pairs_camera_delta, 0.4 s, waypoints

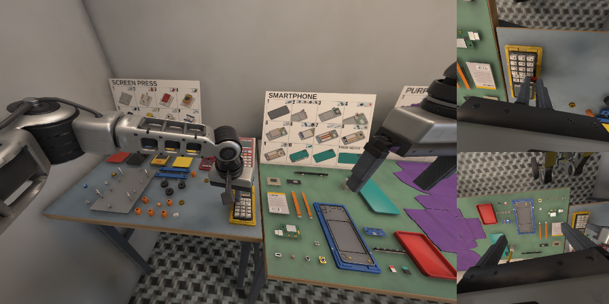R 269 50 252, 0 80 60, -100 2 -3, 110. L 20 136 464, 12 74 66, -95 -10 29, 12. Base. Camera 442, 0 -80 -60

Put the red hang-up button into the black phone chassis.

R: position x=-1 y=+1 z=+0 | L: position x=+43 y=-2 z=+6 rotation rx=-6.8 ry=-5.7 rz=-8.3 grip=-5 | base forward=-1 left=+0 turn_left=+0.0
